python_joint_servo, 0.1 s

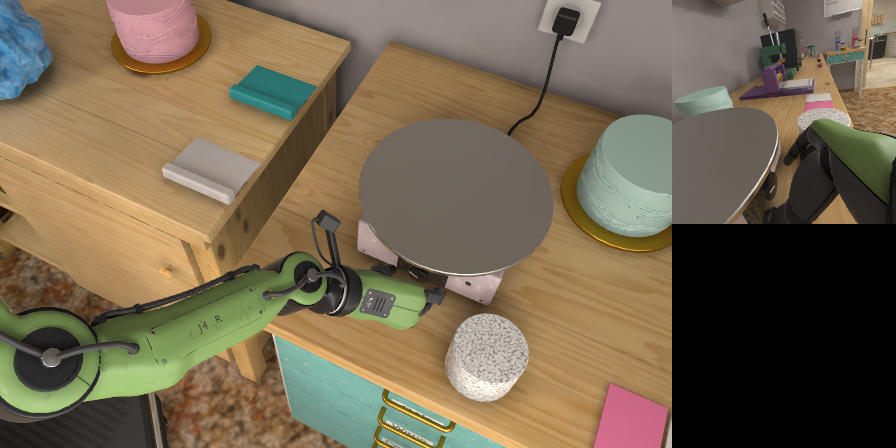R joints -8 53 64 -28 131, 432 -679 63, 69 -6 -72, -6 -100 2, 39, tips 15 10 124, 15 84 125, 6 44 74, -10 40 66. Torso joints 861. Camera 22 -761 827, 49 25 -84, 45 -89 0
arm.servo_j([-0.148, 0.927, 1.113, -0.483, 2.279])
arm.gripper.move(0.039)
arm.move_thumb(0.015, 0.010, 0.124)
arm.move_index(0.015, 0.084, 0.125)
arm.move_middle(0.006, 0.044, 0.074)
arm.move_ring(-0.010, 0.040, 0.066)
torso.move(0.861)

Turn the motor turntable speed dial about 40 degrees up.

arm.servo_j([-0.100, 0.905, 1.079, -0.488, 2.232])
arm.move_middle(0.006, 0.044, 0.075)
